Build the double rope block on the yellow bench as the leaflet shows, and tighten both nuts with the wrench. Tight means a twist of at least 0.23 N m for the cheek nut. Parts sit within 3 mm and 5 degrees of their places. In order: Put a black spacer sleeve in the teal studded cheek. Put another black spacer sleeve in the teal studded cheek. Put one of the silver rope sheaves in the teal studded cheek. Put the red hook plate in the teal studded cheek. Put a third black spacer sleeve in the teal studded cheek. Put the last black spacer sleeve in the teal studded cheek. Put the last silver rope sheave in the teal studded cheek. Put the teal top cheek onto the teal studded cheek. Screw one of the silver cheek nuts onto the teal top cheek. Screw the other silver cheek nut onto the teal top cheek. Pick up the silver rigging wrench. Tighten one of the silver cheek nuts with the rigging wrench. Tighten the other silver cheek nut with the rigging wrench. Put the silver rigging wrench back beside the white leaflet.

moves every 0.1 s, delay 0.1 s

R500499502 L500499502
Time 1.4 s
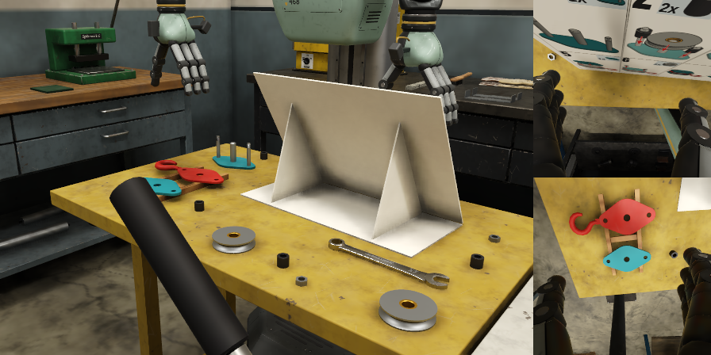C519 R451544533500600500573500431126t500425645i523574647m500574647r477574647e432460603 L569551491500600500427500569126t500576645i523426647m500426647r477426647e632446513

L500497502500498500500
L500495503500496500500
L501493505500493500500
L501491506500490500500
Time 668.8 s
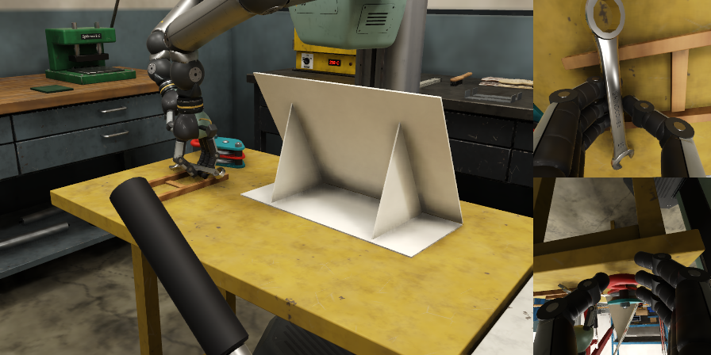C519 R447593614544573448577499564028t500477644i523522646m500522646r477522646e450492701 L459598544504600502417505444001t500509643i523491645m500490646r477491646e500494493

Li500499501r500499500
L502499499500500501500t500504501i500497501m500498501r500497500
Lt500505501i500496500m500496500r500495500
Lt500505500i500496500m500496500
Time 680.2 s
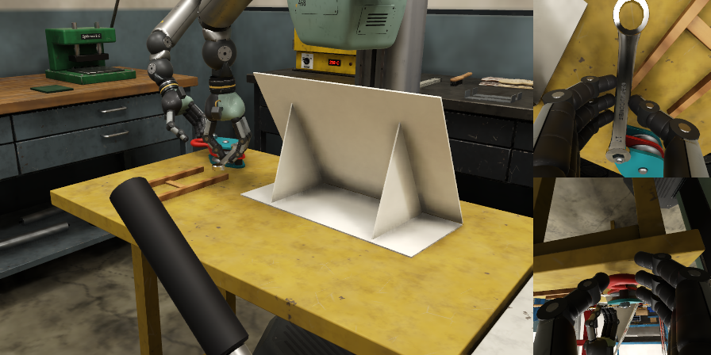C519 R447593614544573448577499564028t500477644i523522646m500522646r477522646e450492701 L478587543506600501402506519013t500516644i523486646m500485646r477485646e505479485

L501499504
L501499503
hold
hold
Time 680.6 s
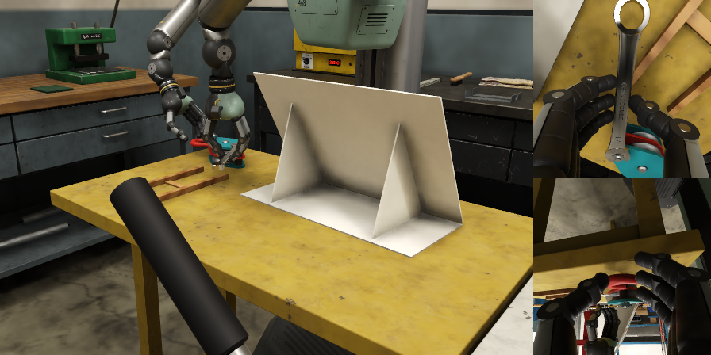C519 R447593614544573448577499564028t500477644i523522646m500522646r477522646e450492701 L478587544506600501402506520013t500516644i523486646m500485646r477485646e504479486

L500498501501501500500
L499498502501503500500
L497499502500506501500
L495499503500508501500
L494499503500508500500
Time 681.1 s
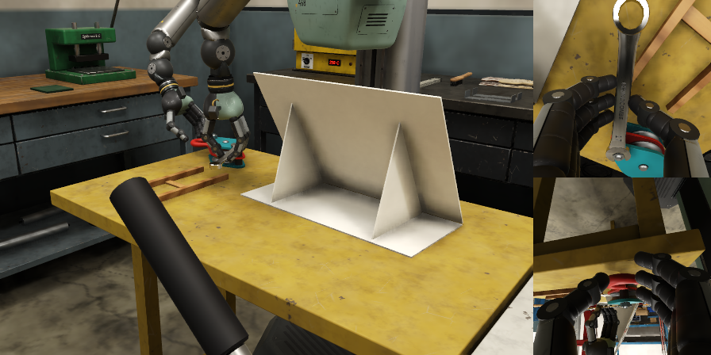C519 R447593614544573448577499564028t500477644i523522646m500522646r477522646e450492701 L477587544506600501403506524013t500516644i523486646m500485646r477485646e503479487

L494499503500508500500
L494499504500508500500
L494499504500508500500
L495499504501508500500
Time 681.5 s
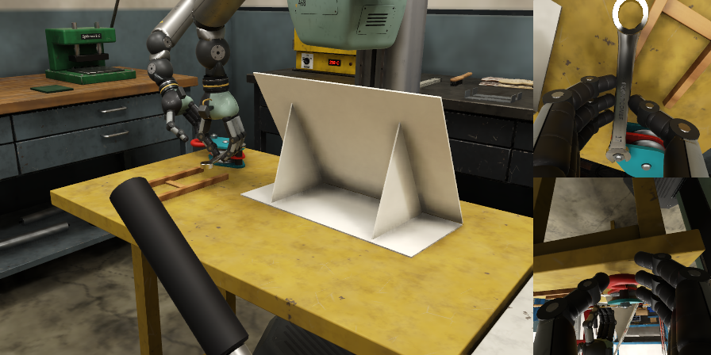C519 R447593614544573448577499564028t500477644i523522646m500522646r477522646e450492701 L474587545506600500407506535013t500516644i523486646m500485646r477485646e501478490

L495498504501508501500
L494498505500508501500
L494498505500509500500
L495499506500509500500
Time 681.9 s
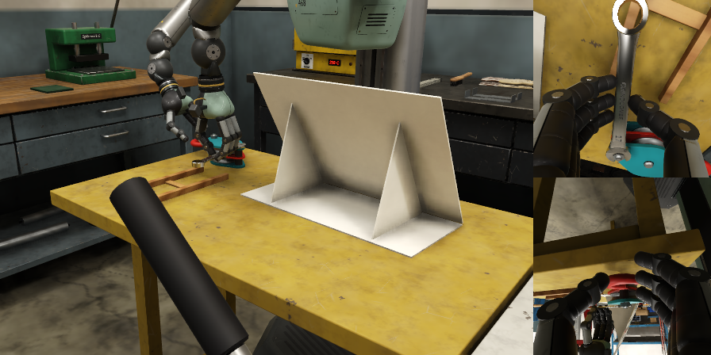C519 R447593614544573448577499564028t500477644i523522646m500522646r477522646e450492701 L471587546506600499412505546013t500516644i523485646m500485646r477485646e499477492

L495500506500508500500
L495499506501508500500
L495498506501508501500
L495499507500508501500
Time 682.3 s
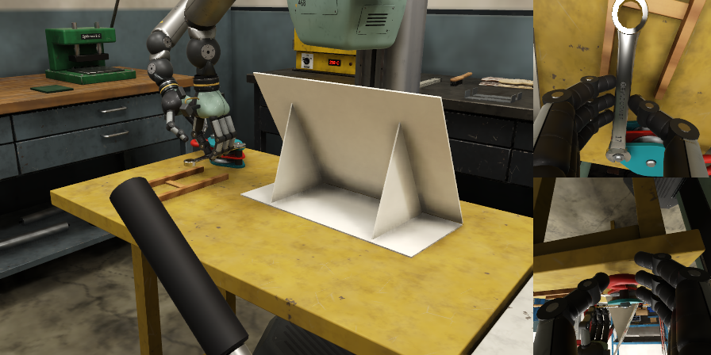C519 R447593614544573448577499564028t500477644i523522646m500522646r477522646e450492701 L469587548506600498418506557013t500516644i523485646m500485646r477485646e497477495

L495499506500508500500
L496498505500507500500
L498498504500505500500
L499499503
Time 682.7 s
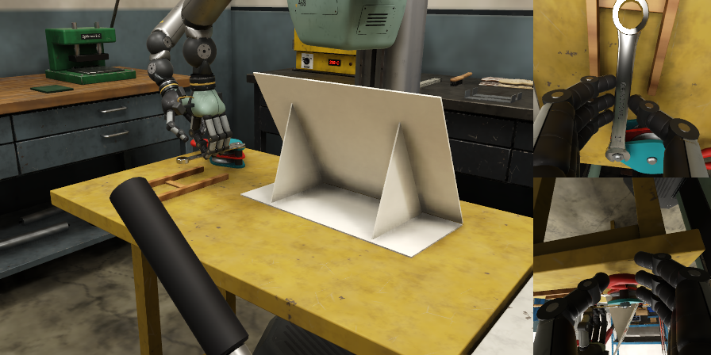C519 R447593614544573448577499564028t500477644i523522646m500522646r477522646e450492701 L466586550506600498425506566013t500515644i523485646m500485646r477484646e496476498

hold
hold
L500499502501502501500
L499499503501503501500e498497505
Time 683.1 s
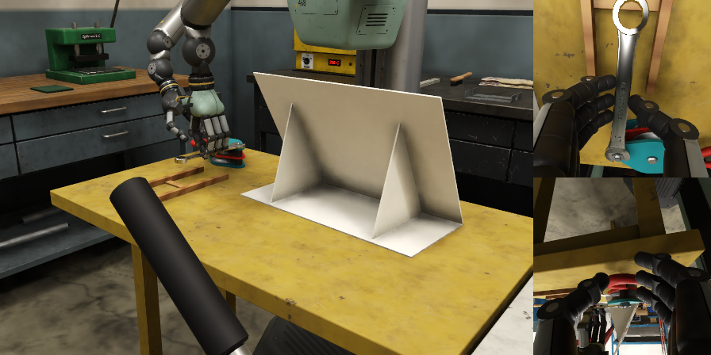C519 R447593614544573448577499564028t500477644i523522646m500522646r477522646e450492701 L466587550506600497426506567013t500515644i523485646m500485646r477484646e495476499

L498499504500504500500
L497498505500506500500
L496498506500507500500
L496499506500507501500
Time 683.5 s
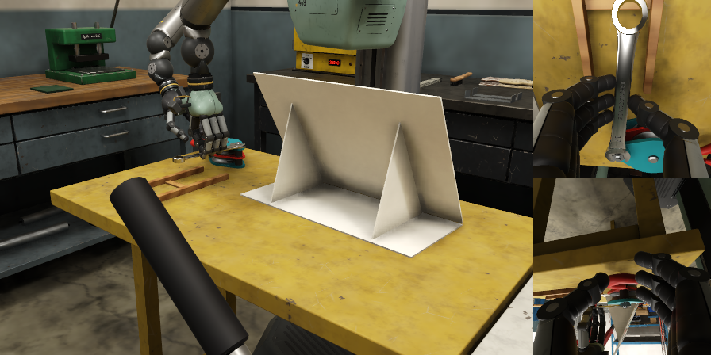C519 R447593614544573448577499564028t500477644i523522646m500522646r477522646e450492701 L465587551506600497431506572013t500515644i523485646m500484646r477484646e494475501

L497499506501507501500
L497498506501507500500
L497498506500507500500
L497499506500507500500
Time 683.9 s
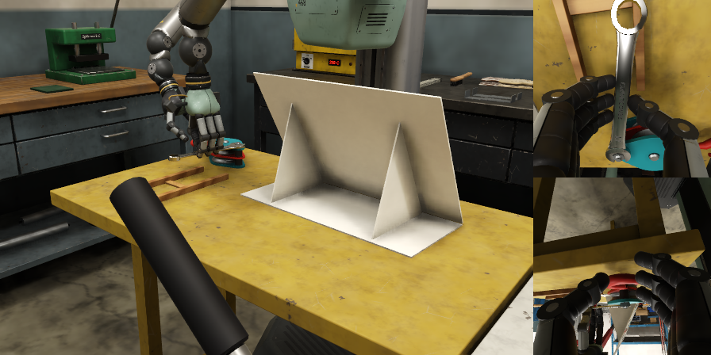C519 R447593614544573448577499564028t500477644i523522646m500522646r477522646e450492701 L463587553505600497439506579013t500515644i523485646m500484646r477484646e493474504

L498499507500506500500
L499499506500506501500
L499498506501506501500
L500498505501504500500
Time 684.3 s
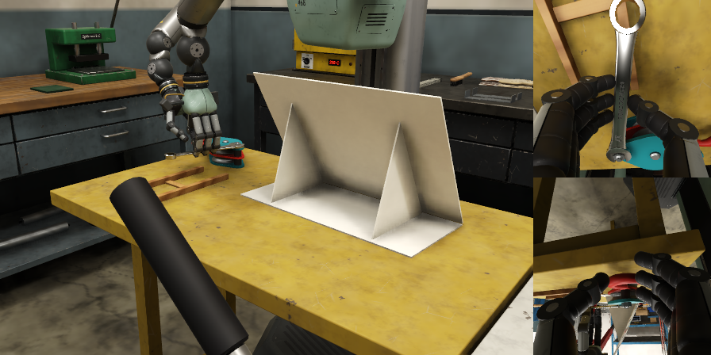C519 R446593614544573448577499564028t500477644i523522646m500522646r477522646e450492701 L461587555505600496446506584013t500515644i523484646m500484646r477484646e492474506

L501499504500502500500
hold
hold
L502498502501501500500
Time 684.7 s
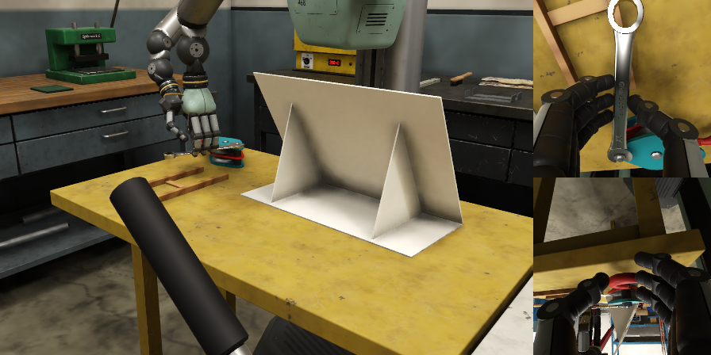C519 R447593614544573448577499564028t500477644i523522646m500522646r477522646e450492701 L461587555505600496449506586013t500515644i523484646m500484646r477484646e492474507

hold
hold
L502499501500498500500
L503499500500496500500
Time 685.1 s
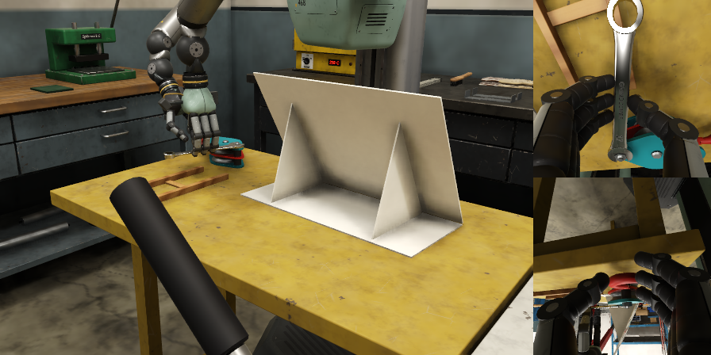C519 R447593614544573448577499564028t500477644i523522646m500522646r477522646e450492701 L461586555505600496450506586013t500515644i523484646m500484646r477484646e492473507

L504500499501496500500
L505500498501496500500
L505499498500496500500
L505499498500497500500
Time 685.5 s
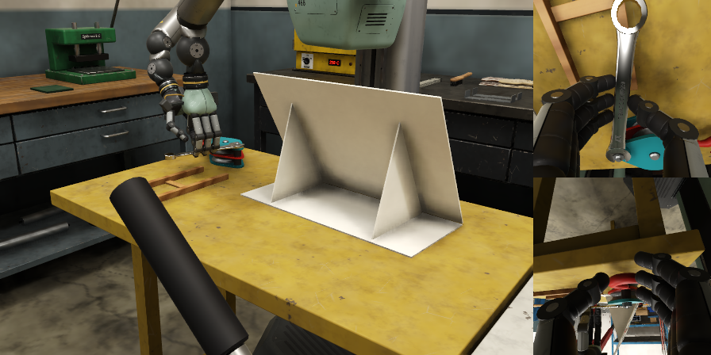C519 R446593614544573448577499564028t500477644i523522646m500522646r477522646e450492701 L461587555505600497444505583013t500515644i523485646m500484646r477484646e492474506

L503499498
L501499498
L500499497
L499499495
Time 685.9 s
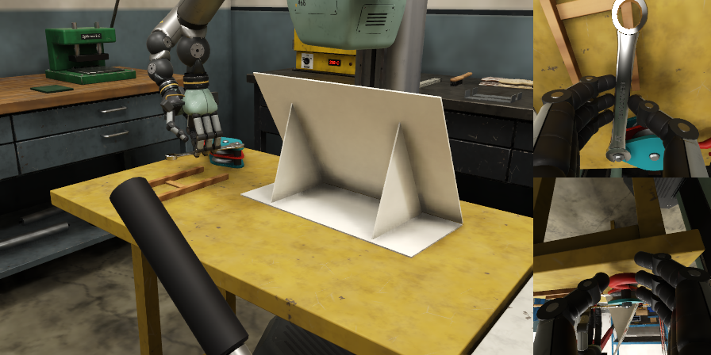C519 R447593614544573448577500564028t500477644i523522646m500522646r477522646e450492701 L461587554505600497442505581013t500515644i523485646m500484646r477484646e493474505

L498499494
L497498494
L497498494
L497498494
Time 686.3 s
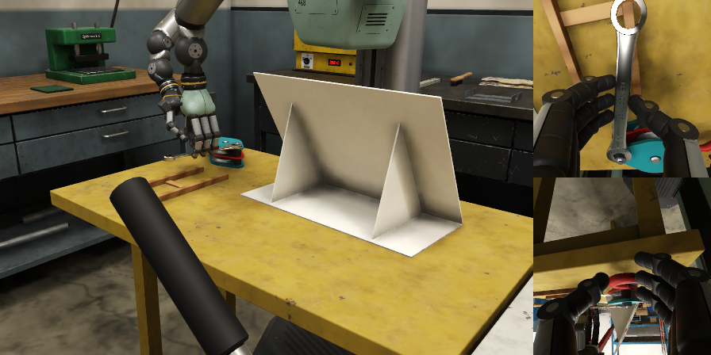C519 R447593614544573448577499564028t500477644i523522646m500522646r477522646e450492701 L460587552505600497442505581013t500515644i523485646m500485646r477484646e493474504

L497499495
L498499496
hold
hold
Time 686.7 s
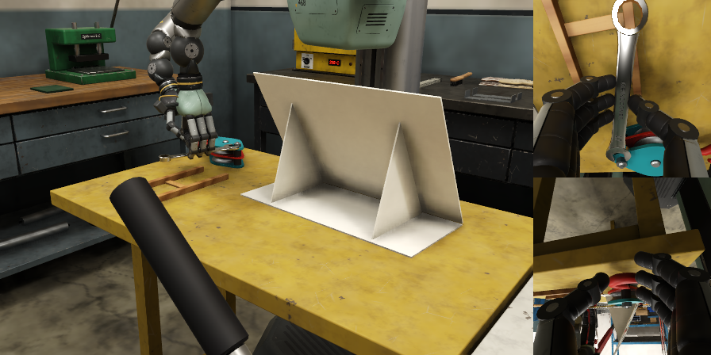C519 R447593614544573448577499564028t500477644i523522646m500522646r477522646e450492701 L458587550505600497442505581013t500515644i523485646m500485646r477484646e493474503

hold
Rt500495500i500504500m500504500r500504500 L501496499
Rt500492500i500508500m500508500r500508500 L501492499
Rt500489500i500511500m500511500r500511500 L501489500500498500500
Rt500488500i500512500m500512500r500512500 L502488500500496500500
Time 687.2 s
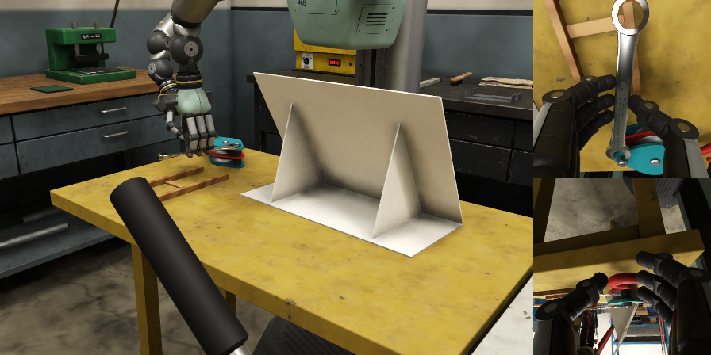C519 R447593614544573448577499564034t500473645i523525646m500525646r477525646e450492701 L458585550505600497442505581013t500515644i523485646m500485646r477484646e494473503

Rt500487500i500512500m500512500r500512500 L504491502499492501500
Rt500487500i500512500m500512500r500512500 L505494504499489501500
Rt500487500i500512500m500512500r500512500 L505497505499487500500
Rt500490500i500509500m500509500r500509500 L506498505499487500500i500506498m500506498
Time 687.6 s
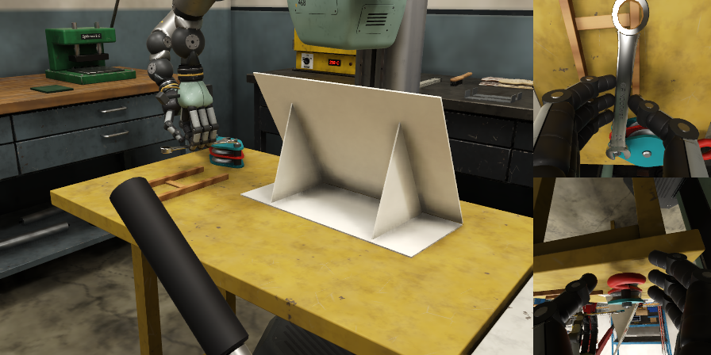C519 R447593614544573448577499564061t500460645i523539647m500539646r477539646e450492701 L459582551504600497433506574013t500515644i523485646m500485646r477484646e494472503

L506498505500487500500
L506498505500487500500
L506499504499487500500
L506499505499487500500
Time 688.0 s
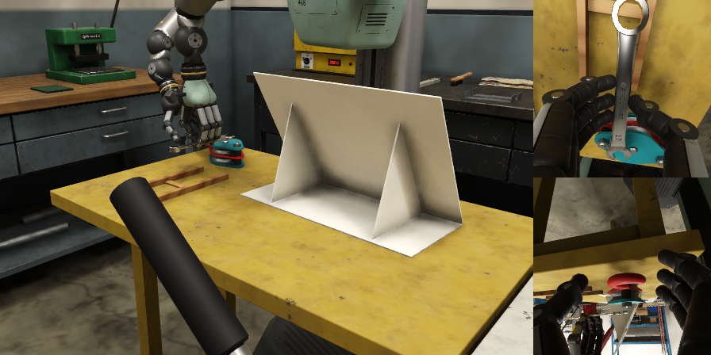C519 R447593614544573448577499564078t500451645i523547647m500547646r477547647e450492701 L461581553505600497419506559013t500515644i523485646m500485646r477484646e494473502

R502499500 L506499505499487500500
R503500500500501501500 L506499504499487500500
R504500498 L506499504499487500500
R505499497500501500500 L506499505500487500500e499501503
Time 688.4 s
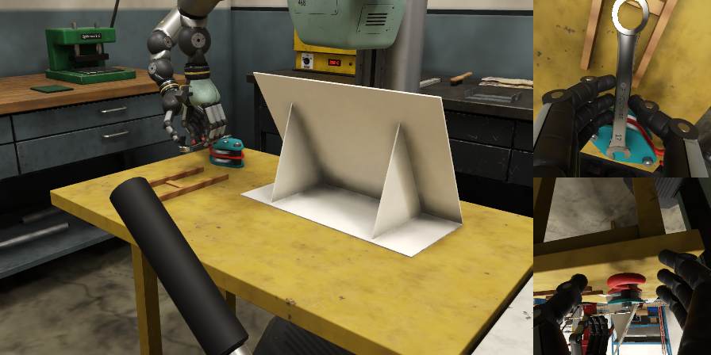C519 R447593614543573448577500564079t500451645i523547647m500548646r477548646e451492701 L463581555506600496409507542013t500515644i523485646m500485646r477484646e493475503

R506499496500502500500 L506500505500488500500e498497505
R506499497 L506500504499488499500e497494507
R506500497500502500500 L505501504499487499500
R507501497500502500500 L505502504499487500500
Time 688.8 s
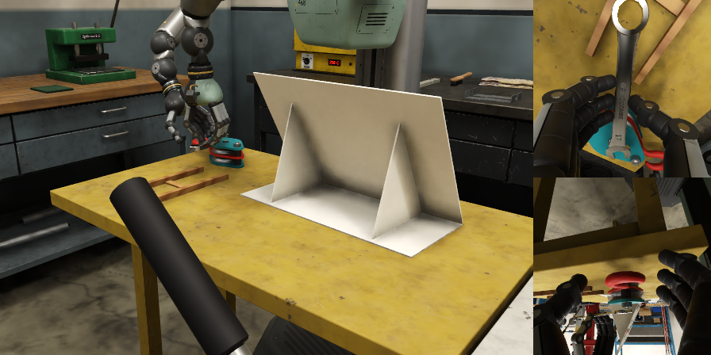C519 R449593613542574447578500562079t500451645i523547647m500548646r477548646e451492702 L465581558508600496403508523013t500515644i523485646m500485646r477484646e493474505

R506500496 L505500504500489500500
R505500496500501500500 L505500503500491500500
R504500497 L504500502500493500500
R502500498500501501500 L503500501500495500500
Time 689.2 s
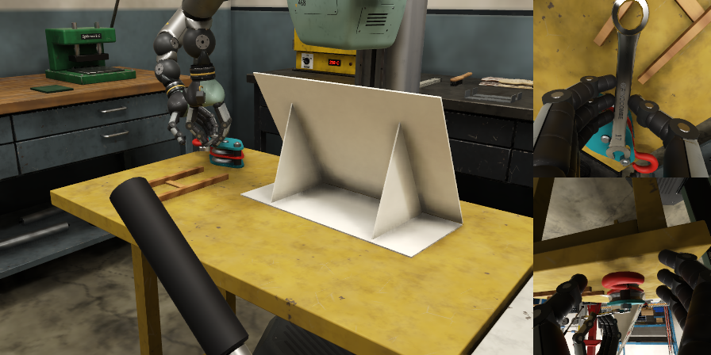C519 R451594611541573446580500560079t500451645i523547647m500548646r477548646e452493702 L467582559508600497401509506013t500515644i523485646m500485646r477484646e492476505

hold
R502499500
hold
hold
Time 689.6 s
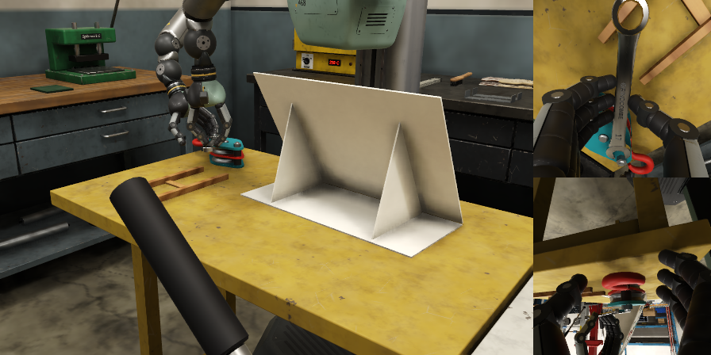C519 R451594611540574446580500560079t500451645i523547647m500548646r477548646e452493702 L467583560509600497400509501013t500515644i523485646m500485646r477484646e492477505

R502499498 L502499501
R503499496 L502499502
R504499494 L502500503501500500500
R505499493 L501500503
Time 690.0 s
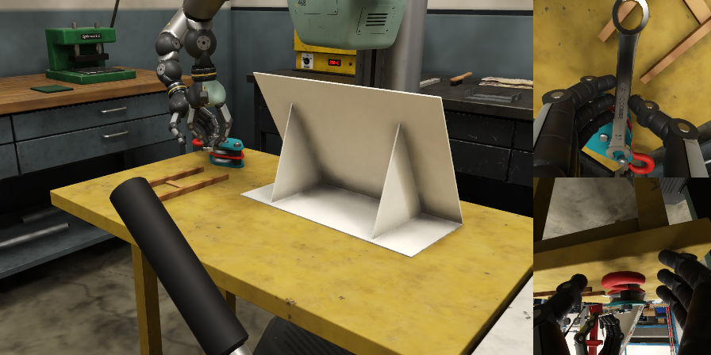C519 R451594610540574446580500560079t500451645i523547647m500548646r477548646e452493702 L467583560509600497400509502013t500515644i523485646m500485646r477484646e492477505

R505500492 L501501503501499500500
R505500492 L502501504
R505499494 L502501503501499501500
R504499497 L501500502
